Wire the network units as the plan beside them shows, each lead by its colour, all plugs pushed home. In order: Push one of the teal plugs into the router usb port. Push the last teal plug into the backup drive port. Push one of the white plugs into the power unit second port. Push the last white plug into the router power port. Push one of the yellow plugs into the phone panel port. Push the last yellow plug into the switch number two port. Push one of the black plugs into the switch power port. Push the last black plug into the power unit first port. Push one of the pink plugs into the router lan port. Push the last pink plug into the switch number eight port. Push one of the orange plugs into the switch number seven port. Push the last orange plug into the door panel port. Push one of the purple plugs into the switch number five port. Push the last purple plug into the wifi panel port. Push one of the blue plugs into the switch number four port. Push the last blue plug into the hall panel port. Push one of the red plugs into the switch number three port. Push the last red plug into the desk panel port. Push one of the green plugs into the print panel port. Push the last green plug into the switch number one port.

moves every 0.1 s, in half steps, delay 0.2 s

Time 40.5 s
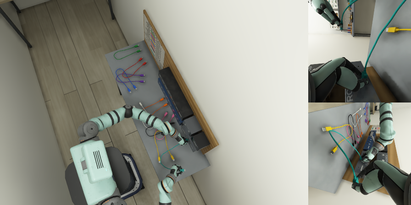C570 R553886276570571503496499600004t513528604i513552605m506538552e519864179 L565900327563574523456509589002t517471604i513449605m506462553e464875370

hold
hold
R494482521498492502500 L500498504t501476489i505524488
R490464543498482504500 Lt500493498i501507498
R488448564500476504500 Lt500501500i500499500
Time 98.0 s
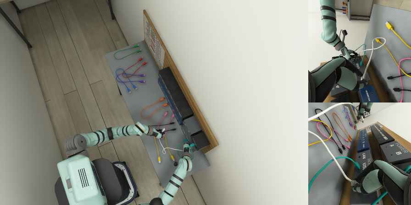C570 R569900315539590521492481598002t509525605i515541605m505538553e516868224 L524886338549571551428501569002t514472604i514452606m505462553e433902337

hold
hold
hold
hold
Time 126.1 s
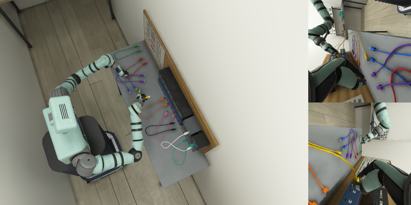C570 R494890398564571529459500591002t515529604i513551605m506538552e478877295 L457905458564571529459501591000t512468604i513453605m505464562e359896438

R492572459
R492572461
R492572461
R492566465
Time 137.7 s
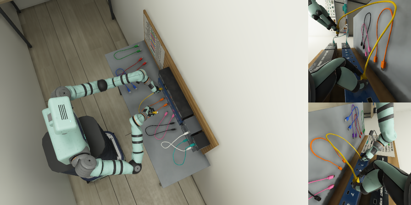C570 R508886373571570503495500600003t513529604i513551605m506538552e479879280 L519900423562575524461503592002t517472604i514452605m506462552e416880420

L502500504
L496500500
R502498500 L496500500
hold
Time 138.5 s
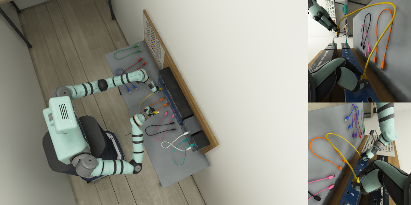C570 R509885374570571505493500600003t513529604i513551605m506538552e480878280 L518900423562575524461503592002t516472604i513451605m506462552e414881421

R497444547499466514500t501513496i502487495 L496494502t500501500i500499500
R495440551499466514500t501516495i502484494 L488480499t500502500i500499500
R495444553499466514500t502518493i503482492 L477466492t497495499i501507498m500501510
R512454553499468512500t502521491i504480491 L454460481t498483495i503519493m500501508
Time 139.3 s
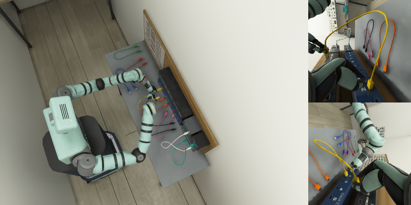C570 R514868395549583528454497589002t513529604i513551605m506538552e484858300 L507891419562574526459502591000t513466602i515459603m506463559e404888426

R538504514 L442428518504468498500t502485494i502514494m500500502
R519500506 L449428527504466498500t501500500i500499500m500500502
R506498499 L451430531504466498500t501490497i501507497m500500499
Rt502522490i504478490 L461440528502472500500t501503502i499495502m499500502
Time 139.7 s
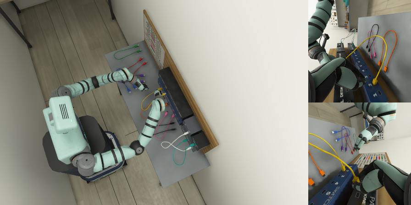C570 R524870400548583529453497588002t513530604i513551605m506538552e482855307 L492877421557572539442501582000t512465603i515458604m506464561e398887432

Rt501514495i502485495 L472454519502478500500t500503501
Rt501511496i502489496 L483472510502488500500t500503501i499497501m500500501
L494488503
Ri502488496
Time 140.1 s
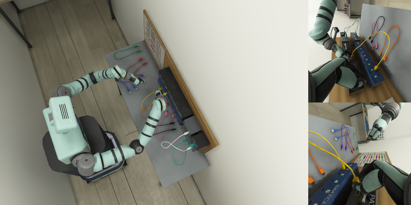C570 R524870400549582529453497588003t513529604i513551605m506538552e482855306 L485866427549571550428501569000t513467604i514453606m505464562e397883437

hold
hold
hold
hold
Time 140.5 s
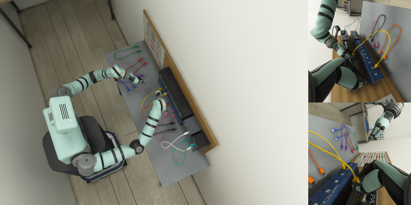C570 R524870400549582529453497588003t513529604i513552605m506538552e482855306 L485866427549571551428501569000t512468604i514453605m505464562e397883437

hold
R498496496 L498496496
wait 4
R502496496500502504500
R503496494501506508500
R506496495501506506500
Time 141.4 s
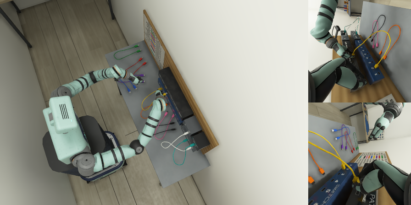C570 R524870400549583529454497589003t513529604i513552605m506538552e482855306 L485866427549571551428501569000t512468604i513453605m505464562e397883437

R508496499500504504500
R510496501
R508496501
Rt501512496i502486495
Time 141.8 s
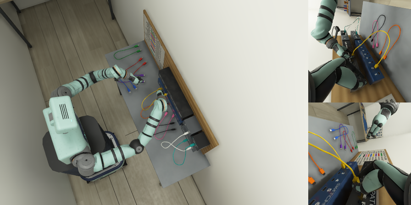C570 R526870399546585527457494590003t513529604i513552605m506538552e482854308 L485866427549571551428501569000t512468604i513453605m505464562e397883437

hold
Rt501515495i503484494
Rt501518494i503481493
Rt502520492i504479491
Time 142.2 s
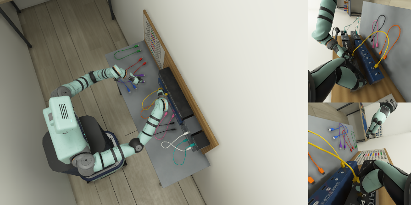C570 R527870400546585527457494590003t513529604i513551605m506538552e482853309 L484866427549571551428501569000t512468604i513453605m505464562e397883437

Rt502523490i504477489
Rt502525489i505475488
R502498498t503528486i505472485
R506498501502500498500t503527487i504473486
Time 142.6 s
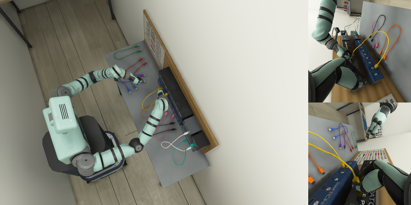C570 R527870400546585527457495590002t513529604i514551605m506538552e482853309 L485866427549571551428501569000t512468604i513453605m505464562e397883437

R510498503t503530484i505470483
R513498505500502498500
R515498507
R519500506502502498500
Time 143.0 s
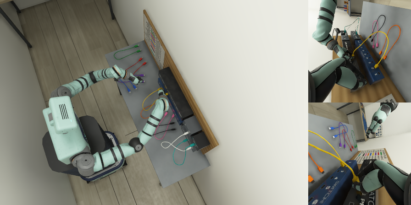C570 R528870400547584527457494590002t514530604i514551605m506538552e481852310 L484866427549571551428501569000t512468604i513453605m505464562e397883437

R519500506
R515498505502502498500t502530484
R512500503
R504500500
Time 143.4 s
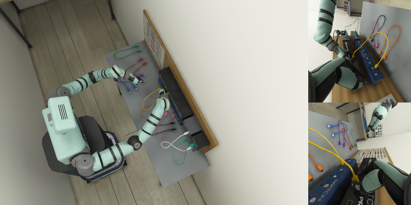C570 R530870401548583527458495590002t517530604i515551605m506538552e480850313 L484865426549571551428501569000t512468604i513453605m505464562e397883437

R496500496
R496498496
hold
hold
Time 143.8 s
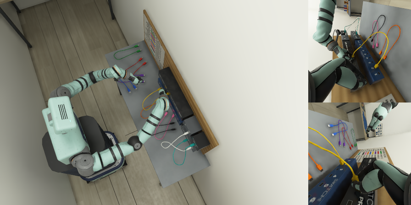C570 R530870401548583527458495591002t516530604i514551605m506538552e481852311 L485866427549571551428500569000t512468604i513453605m505464562e397883437

hold
Rt501524489i503477489
Rt500508497i501492497
Rt500499500i500501500
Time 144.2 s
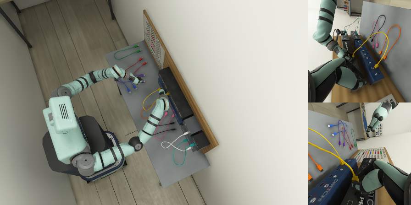C570 R530870401548583527458494591002t516530604i515551605m506538552e481852311 L485866427549571551428501569000t512468604i513453605m505464562e397883437

Rt500499500i499501500
R498498496t500498500i500501500
Rt500498500i500502500
Rt499493500i500505500m500500502
Rt498494500i499506500m500499505
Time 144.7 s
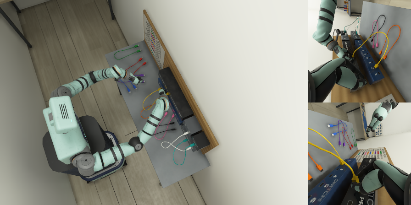C570 R530870401549583527458494591006t516527604i514554605m506538552e481852310 L485866427549571551428501569000t512468604i513453605m505464562e397883437

Ri499504500m500498506
Rt498498500i499500500m500499506
Rm500500505
R498496498
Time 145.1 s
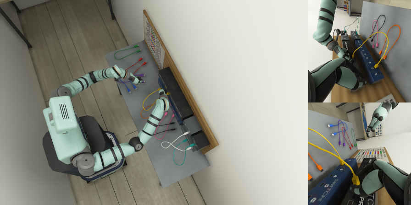C570 R530870401548583527458494591013t514521604i513559605m506536558e481852310 L485866427549571551428501569000t512468604i513453605m505464562e397883437

R496492496t499500500
R489480493m499500501
R480468486t500502500i500497500
R457460476t500505500i500495500m500500501
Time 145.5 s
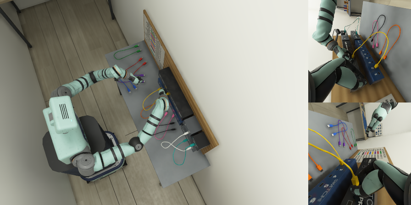C570 R529868401549583527458494591014t513521604i513557605m506536561e481852309 L485866427549571551428501569000t512468604i513453605m505464562e397883437

R438462466i500495500
R429476451500500500500t500504500i500495500
R429494437500500498500t500504500i501495500
R444520427500502496500i501495500
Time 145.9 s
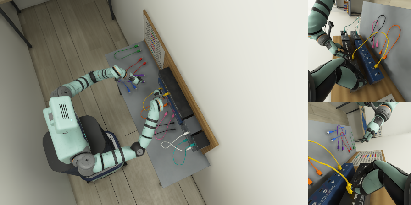C570 R517861394549583527459495591006t513525604i513552606m506536562e485855299 L485866427549571551428501569000t512468604i513453605m505464562e397883437

R464544421500502496500t499504500i500496500
R475556418499502494500t500504500e492560418
R479562418499502494500t500502500i500496499
R482562419499502494500t501510497i502489496m500500498
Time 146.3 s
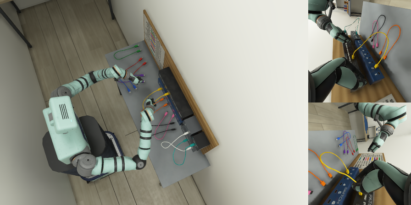C570 R508869378554580527460496592000t513529604i513548606m506536562e485866280 L485866427549571551428501569000t512468604i513453605m505464562e397883437

R480560420499504494500t500501499i500498499m499500500
R478560420501504494500t500500501i500503501
R480562422501502494500m500500501
R482562421499502492500t500500501
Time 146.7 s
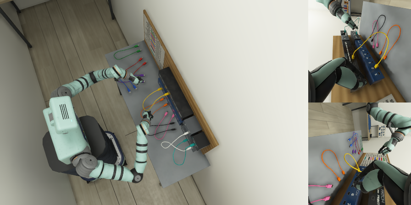C570 R504883360559577526462497593000t513532604i514544605m505536562e479876261 L485866427549571551428501569000t512468604i513453605m505464562e397883437

R482560421499504492500
R482560421499504494500e438532422
R482558423499504494500
R483548437499502494500
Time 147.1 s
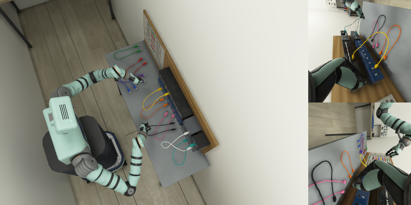C570 R500897343564573525464499593000t513532605i514547605m505536562e467884243 L485866426549571551428500569000t512468604i513453605m505464562e397883437

R487534453500502496500
R493516475
hold
R498498500
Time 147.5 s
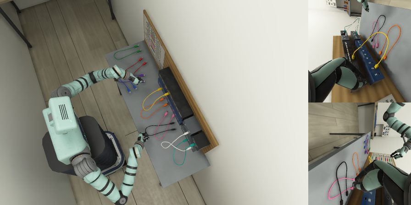C570 R498905332566571524466500594000t513532605i514547605m505536562e458886232 L485866426549571551428500569000t512468604i513453605m505464562e397883437

L498498500
R496496500500500498500
hold
B500497500
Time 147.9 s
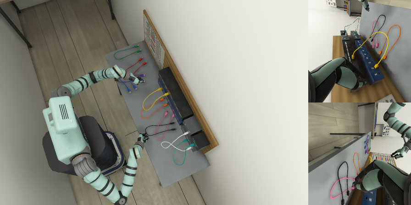C570 R498905332566571524466500594000t513532605i514547605m505536562e457886232 L485866426549571551428500569000t512468604i513453605m505464562e397883437

B500488500
B499475500
B498462500
B498452500
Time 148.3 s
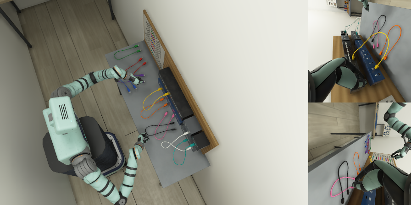C570 R499905329567571523466501594000t513532605i514547605m505536562e460886227 L486866424549571550428501569000t512468604i513453605m505464562e399883432

R503500488 B498445500
B498440500
B498438500
B498441500
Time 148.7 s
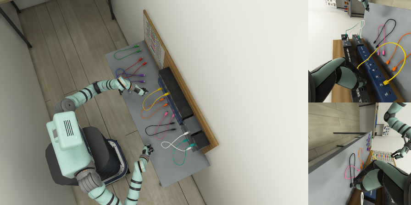C570 R510905305567571524466500594000t513532605i514547605m505536562e469886206 L497866400549571551428500569000t512468604i513453605m505464562e409883410

B498446499
B498454499
B499464500
B500476500
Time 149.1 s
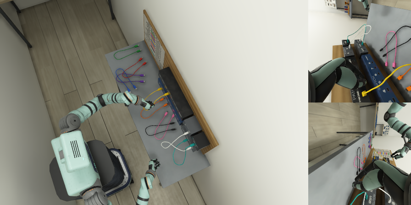C570 R520905283566571524466500594000t513532605i514547605m505536562e479886184 L507866377549571551428500569000t512468604i513453605m505464562e418883389

B500489500
hold
hold
hold
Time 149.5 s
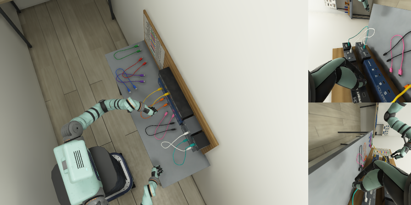C570 R522905278567571524466500594000t513532605i514547605m505536562e482886179 L509866372549571551428500569000t512468604i513453605m505464562e421883383

hold
hold
hold
hold
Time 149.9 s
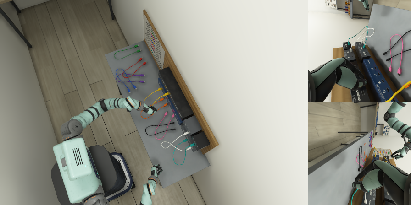C570 R522905278567571524466500594000t513532605i514547605m505536562e481886178 L509866372549571551428500569000t512468604i513453605m505464562e421883383

hold
hold
L497518486500508500500
L499540470500516500500
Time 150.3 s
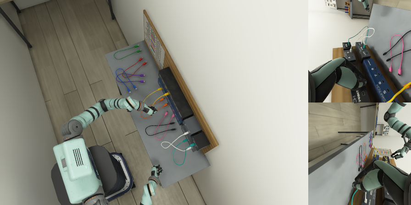C570 R522905278567571524466500594000t513532605i514547605m505536562e481886179 L509866373549571551428500569000t512468604i513453605m505464562e421883383

L504558457500524500500
L509570449500530500500
L514574444500532500500e490542465
L518574444500534500500e496538462
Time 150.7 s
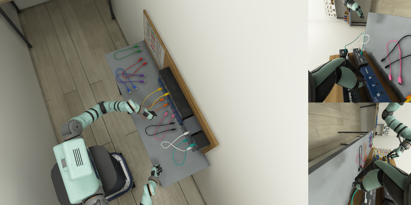C570 R522905278567571524466500594000t513532605i514547605m505536562e481886179 L510878364556571542440500580000t512468604i513453605m505464562e417890379

L521574448500536498500
L523576449500536500500
L527576453500534500500
L534572456500532500500
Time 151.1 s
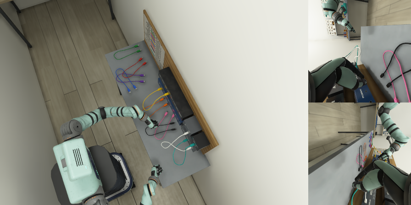C570 R522905278567571524466500594000t513532605i514547605m505536562e481886179 L515896351565571526464500593000t512468604i513453605m505464562e417897372

L548566477500526500500e537500466
L562558502500516498500t500503500i499497500
L573546521500508498500t500509500i499491500
L576534532t500512500i499488500
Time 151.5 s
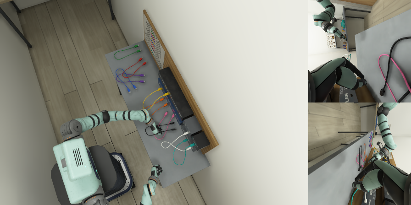C570 R522905278567571524466500594000t513532605i514547605m505536562e481886179 L529913346569571512483501599000t512469604i513452605m505464562e424897365

L562522532
L545512524i500494500
L522504514
L505496506
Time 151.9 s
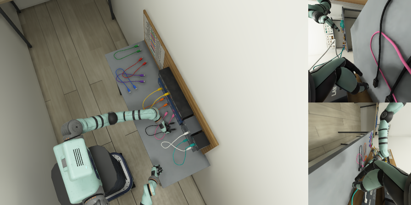C570 R522905278567571524466500594000t513532605i514547605m505536562e481886179 L541918351570571511484501599014t512480604i513442605m506464562e437888361

hold
hold
hold
hold
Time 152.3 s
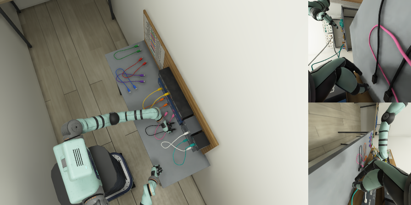C570 R522905278567571524466500594000t513532605i514547605m505536562e481886178 L542918352570571512483500599016t512480604i513441605m506464562e438887361

hold
L496496502
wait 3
L500510500
L504526502
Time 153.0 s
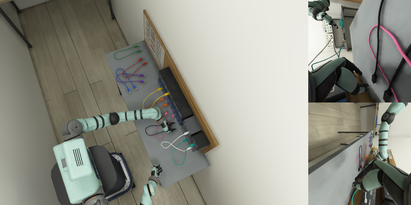C570 R522905278567571524466500594000t513532605i514547605m505536562e481886179 L542918352570571512483500599016t512480604i513441605m506464562e438887361

L504530502
L504530502t500497500i500503500
L504526502t500495500i500505500
L504518502i500505500
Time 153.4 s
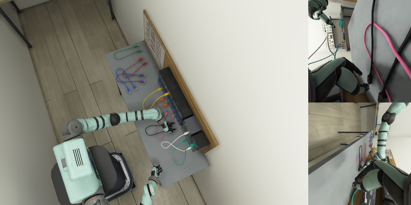C570 R522905278567571524466500594000t513532605i514547605m505536562e481886179 L543924353570571511483500599016t512480604i513441605m506464562e440886358

L500508502t500496500i500505500
Lt500496500i500505500
Li500506500
Lt501496500i501506500
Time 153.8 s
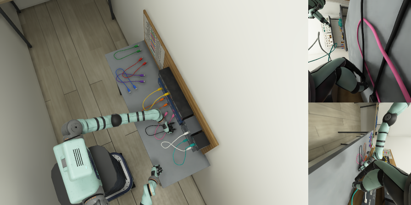C570 R522905278567571524466500594000t513532605i514547605m505536562e481886179 L544928353570571512483500599008t512476604i513445606m506464562e442885357

Lt500496500i501507500
Lt500496500i501508499
Lt500499500i501505499
Lt501490497i502513495m500500499
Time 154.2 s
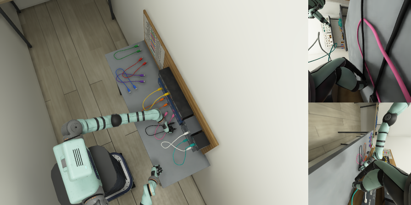C570 R522905278567571524466500594000t513532605i514547605m505536562e481886179 L544928353570571512483500599003t513472605i513450607m506464562e442885357

Lt502480492i504522490m500500497
Lt503473487i505527485
Li505526486m500500497
Li505527486m500500497
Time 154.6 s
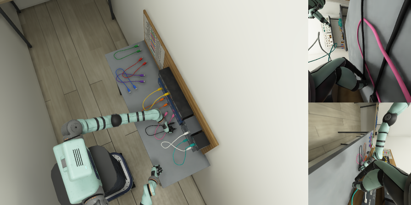C570 R522905278567571524466500594000t513532605i514547605m505536562e481886179 L544928353570571512483500599000t513471604i513452606m506464560e442884357

L496496500t504475488
L494478501m500500497
L490454501t504478491i505525488
L478436502500498500500t503485495i503518493m500500497
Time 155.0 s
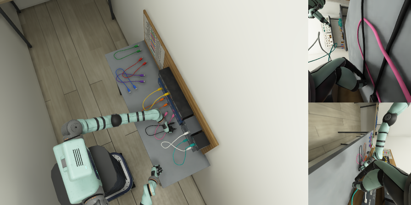C570 R522905278567571524466500594000t513532605i514547605m505536562e481886179 L544927353570571512483500599000t512470604i514452606m506464557e441885357

L466424503t503487496i503516494
L460420506500498500500t502484494i503518493m500500498
L456420506500496500500t503480492i503520491m500499498
L452426505498496500500t503478491i501522489
